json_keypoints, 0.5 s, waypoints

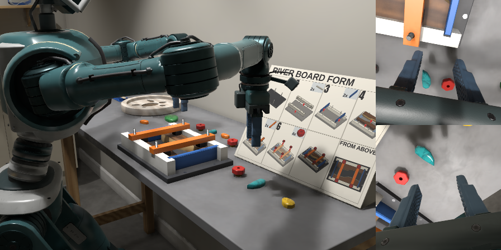R 492 -187 141, 0 0 -100, -16 -99 0, 50. L 392 242 121, -1 0 -100, -33 94 0, 44. Base. Camera 164 -1056 456, 18 94 -29, 98 -20 -2
{"right": {"points": [492.6, -187.1, 261.4, 498.0, -152.4, 141.3, 486.8, -222.0, 141.4]}, "left": {"points": [392.7, 241.5, 241.0, 381.3, 271.9, 121.1, 402.5, 211.2, 120.9]}, "base": [0.0, 0.0, 0.000]}

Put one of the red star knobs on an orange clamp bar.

{"right": {"points": [492.6, -187.0, 261.4, 497.9, -152.3, 141.4, 486.8, -221.9, 141.5]}, "left": {"points": [459.8, 309.8, 232.9, 449.6, 341.2, 112.9, 470.6, 278.3, 112.9]}, "base": [-0.2, 0.0, 0.000]}
